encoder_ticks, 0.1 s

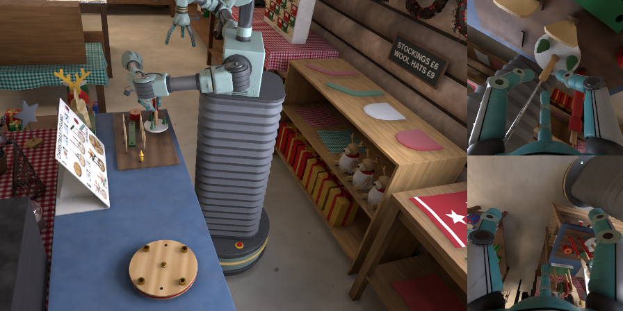R joints 124 77 -98 123 -120 135 88, 334 -390 339, 0 0 -100, 0 100 0, 142, tips 0 -82 147, 71 41 147, -71 41 147. L joints 79 7 -87 80 -130 134 6, 421 12 143, -41 15 -90, 85 -30 -44, 41, tips 0 29 147, 25 -14 147, -25 -14 147. Torso joints 457. Base. Camera 124 1620 1066, -6 -81 -59, -99 0 10
3453,2928,934,3452,679,3586,3049,142,0,-82,147,71,41,147,-71,41,147,2948,2131,1061,2954,573,3568,2113,41,0,29,147,25,-14,147,-25,-14,147,457,0,0,2048

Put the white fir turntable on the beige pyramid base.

3453,2928,934,3452,678,3586,3048,142,0,-82,147,71,41,147,-71,41,147,2920,2141,1060,2976,563,3549,2135,42,0,29,146,25,-15,147,-25,-15,147,457,0,0,2048
